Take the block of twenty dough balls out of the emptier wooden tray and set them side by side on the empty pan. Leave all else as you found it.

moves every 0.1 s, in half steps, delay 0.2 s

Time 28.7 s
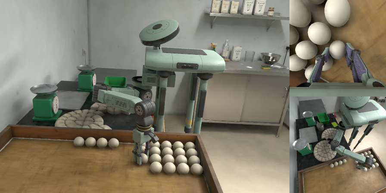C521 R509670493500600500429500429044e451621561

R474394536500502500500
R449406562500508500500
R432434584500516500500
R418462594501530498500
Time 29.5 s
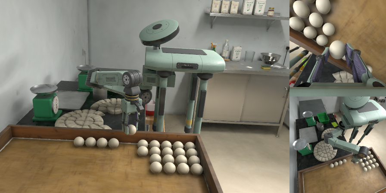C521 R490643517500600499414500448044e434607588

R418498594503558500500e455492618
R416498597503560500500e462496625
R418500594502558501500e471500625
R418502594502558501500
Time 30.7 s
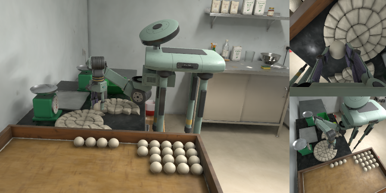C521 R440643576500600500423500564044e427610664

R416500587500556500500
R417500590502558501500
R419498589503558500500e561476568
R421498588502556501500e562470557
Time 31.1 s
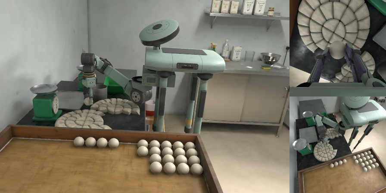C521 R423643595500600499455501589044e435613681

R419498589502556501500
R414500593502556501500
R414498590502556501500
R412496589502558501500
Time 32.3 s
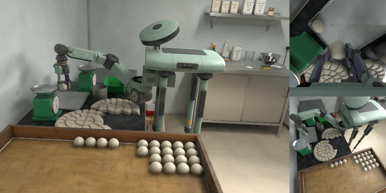C521 R367644645501600499565500576044e441609685

R435554518
R457562509
R477566500
R491564493
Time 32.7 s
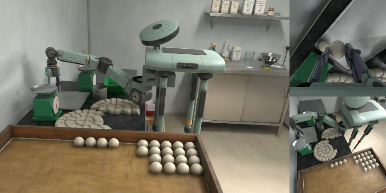C521 R352654650501600500571500571044e433615680

R495554493
R498544493500500500500
R498538493
R498528493
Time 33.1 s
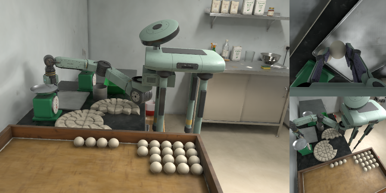C521 R350666649500600500570500571044e432621682

R498518496500500500516
R498510499
R498506499
hold
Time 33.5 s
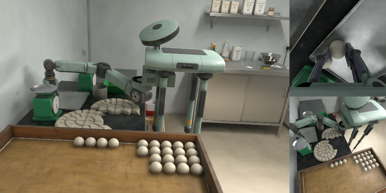C521 R349671648500600500570500571049e432623682

hold
hold
R500460500
R503420500
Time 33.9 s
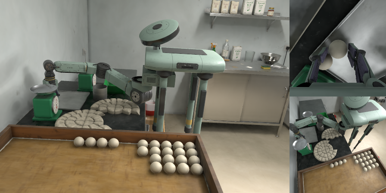C521 R349672648500600500570500571061e432623682

R523392493
R552392485500496500500
R582410480500488500500e544458535
R604434475500478500500
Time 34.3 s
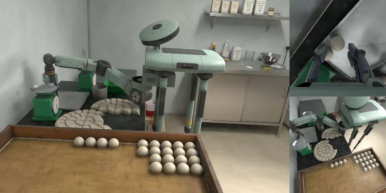C521 R352655647500600500570500571061e435613681

R616462466500464500500
R622482459500450497500
R613496444500444497500
R602500433500442497500
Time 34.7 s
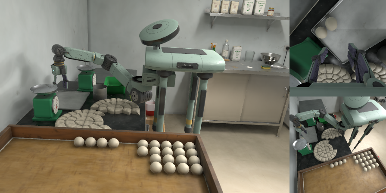C521 R374643641499600500555500584061e446608691

R595502422500440497500
R592502419500440497500
R590502418500440497500
R590500418498442496500e475512483
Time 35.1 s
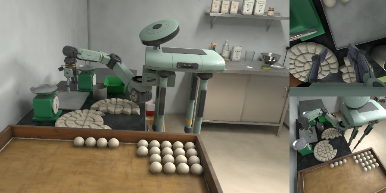C521 R394643627499600501516500599061e449609693

R588502417498442496500
R588504414498440499500
R585502414498440499500
R585502414500442497500
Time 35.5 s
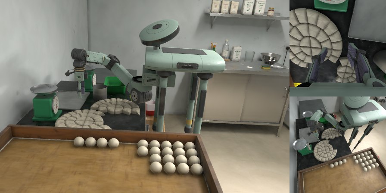C521 R412643610499600501475499597061e443610688

R584500416500442497500
R584500416498442499503
R583500418498442499500
R584500416498442499500
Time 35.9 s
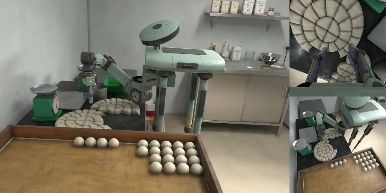C521 R429643592499600501438499578061e434608676

R585500414500440497500
R584500416498442499500e465492396
R584500416498442499500e471492388
R585500414498444499500e479492381
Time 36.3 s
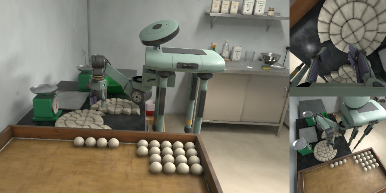C521 R447643575500600501411499545064e426605656

R585500414498442499500
R583500415498442499500
R580500415498444499500
R583502410498442499500
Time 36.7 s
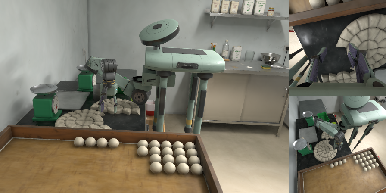C521 R464643557499600500400499506064e423603631

R583502410498442499500
R582500412498442499500
R579500412498444499500
R582502409498444499500
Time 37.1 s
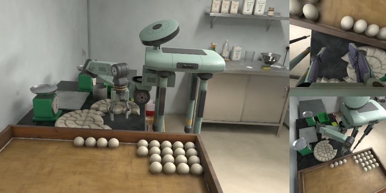C521 R481643538500600501406500465064e428602605

R583508408497454500500
R579514412497468500500
R567524425497480500500
R549530442
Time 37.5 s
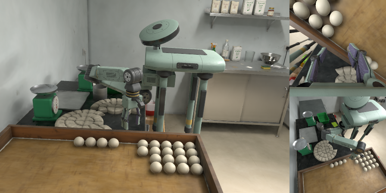C521 R498644520500600501425500434064e440603581

R533530462498498499500
R519526476
R509520489
R504514495
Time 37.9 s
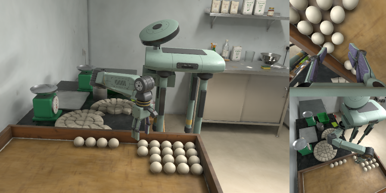C521 R508649509500600501430501429064e447606572

hold
R500502500
hold
hold
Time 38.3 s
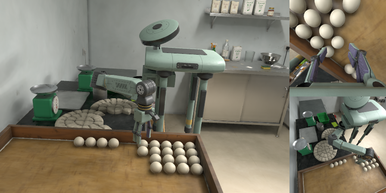C521 R509652508500600500429500429064e447607572

R498532499
R500564497
R500576500e486536492
R502564501e488534493
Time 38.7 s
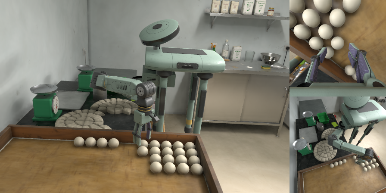C521 R509658508500600500429500429064e446609571

R503546502
R502532501
R500516500
hold
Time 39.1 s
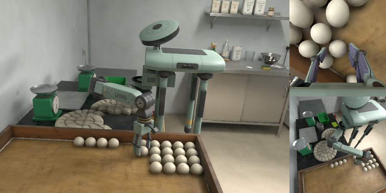C521 R509669508500600500429500429064e444614570

hold
R500500500500500500480
hold
R501502498
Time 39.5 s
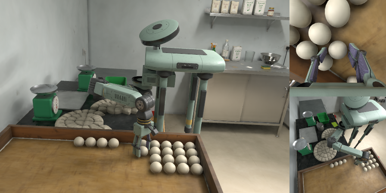C521 R509669508500600500429500429062e444615570

hold
hold
hold
hold
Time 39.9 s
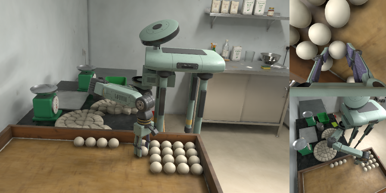C521 R509669508500600500429500429047e444615570

R500502500
hold
hold
hold
hold
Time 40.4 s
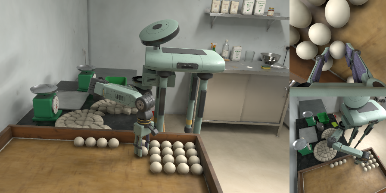C521 R509669508500600500429500429044e444615570

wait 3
R500472500
R498438503
R487404510
R468396521500502500500
R439412539500508500500
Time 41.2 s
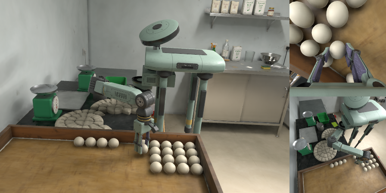C521 R509661508500600500429500429044e445610572

R413438559500516500500
R397462569502530501500
R392478575502544501500
R400490582502552501500
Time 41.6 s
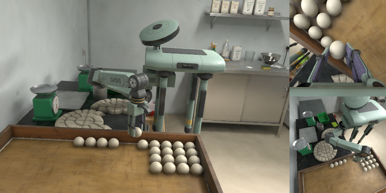C521 R495644518500600499424500435044e436604588

R410498585500554500500
R414500590503558500500e458502617
R421502590503558500500
R421504590503556500500
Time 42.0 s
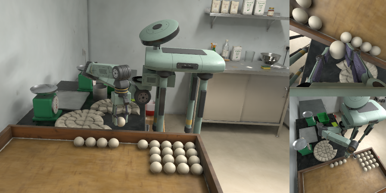C521 R475642535500600499406499467044e426602612

R418504591502556501500
R418502591502558501500
R419502589503558500500
R420502592501558498500
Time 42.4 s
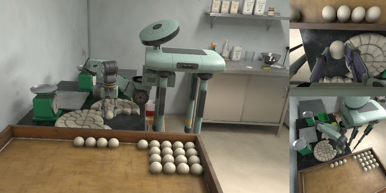C521 R459643554500600499400500507044e424603638

R421500593501556498500
R421500593502558501500
R425500589502556501500
R419500589502558501500e536514590
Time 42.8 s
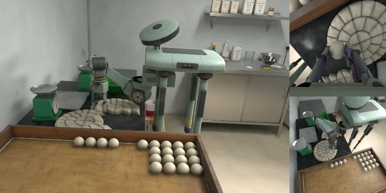C521 R443643573501600499412501547044e428605662

R417498590502556501500
R418498588502556501500
R418500588500556500500
R417502590501558498500
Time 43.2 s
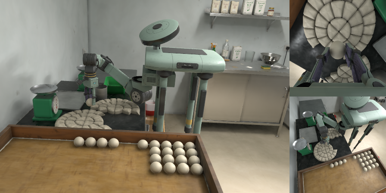C521 R426643592500600499437500578044e437608680

R416502587503556500500
R417502585502556501500
R416502587500556503500
R415500586502556501500
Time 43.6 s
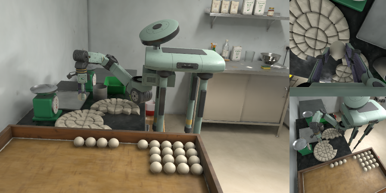C521 R409643610501600500474501597044e445609690

R413500584502558501500
R412500579502556501500
R408500578502556501500e495502496
R405500575502556501500
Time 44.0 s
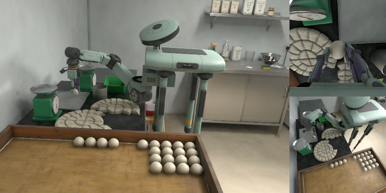C521 R392643629501600499515501599044e449608693

R403502571502556501500
R402504573503552502500
R403508571502544504500
R409516571502534504500
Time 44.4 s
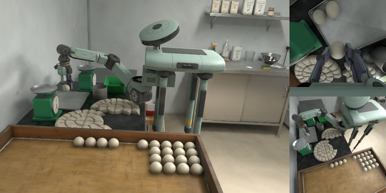C521 R373643645502600499553500585044e445609690

R419528564500522503500
R435542550502510501500
R447554538
R464562523
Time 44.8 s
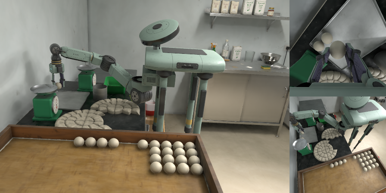C521 R355648660501600499570500571044e437613684

R479566511
R490562500
R495556496
R498546496
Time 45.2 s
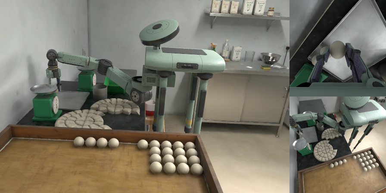C521 R349661664501600500570500571044e435619684

R498536496
R498526496
R497520495499500502516
hold
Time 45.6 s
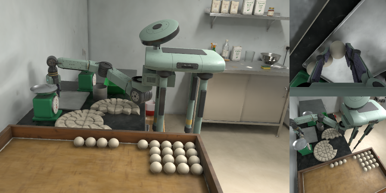C521 R349670664500600500570500571044e435623686

hold
R500500500
hold
hold
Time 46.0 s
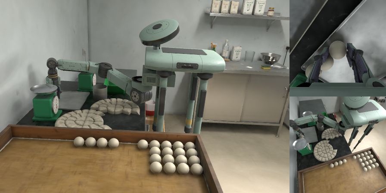C521 R348672663500600500570501571060e435624686

hold
hold
R502462501
R506424499
R522396485
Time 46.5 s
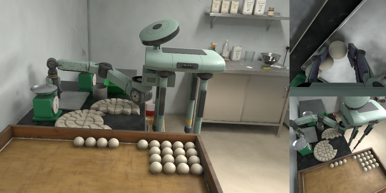C521 R348671663500600500570500571060e435622686

R543392468500498500500
R569410448501492498500
R589434433501484498500
R605462422501472498500
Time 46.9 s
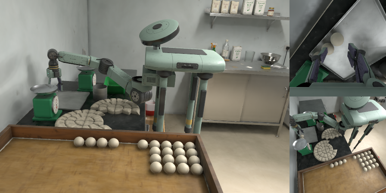C521 R354650659499600500569501572060e439612685

R614482417498460499500e538490535
R611496417498452499500
R608498417500446497500
R606500411500442497500
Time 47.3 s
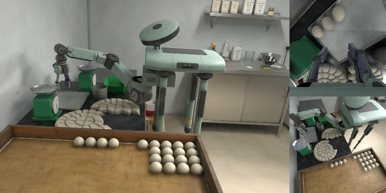C521 R376643642499600500552500586060e448608692

R603500405498442496500
R602502403498442496500
R601500401500442497500
R602500400500442497500
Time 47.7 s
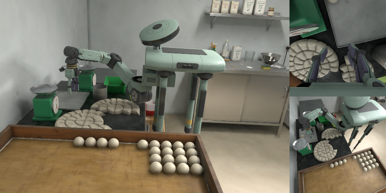C521 R397643624499600500514500599060e449607693

R598500402500444497500
R596500400497442498500e454500448
R598502399497442498500e450498438
R596502400500444497500e451492426
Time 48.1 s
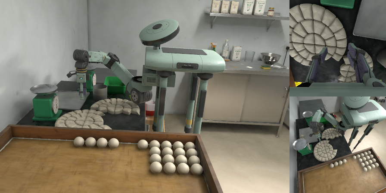C521 R417643603499600501473499596060e442606684

R597502396500442497504
R595502396498442499500
R591502398498444499500e454490390
R593502398498442499500e443516369
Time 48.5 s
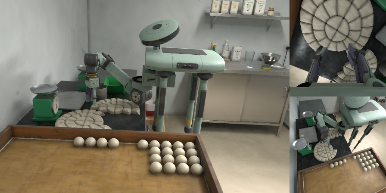C521 R437643582499600501437499578064e432602667

R593502395500442497500e453516359
R592504397500444497500e477502362
R595504396498444499500
R593502398498442499500
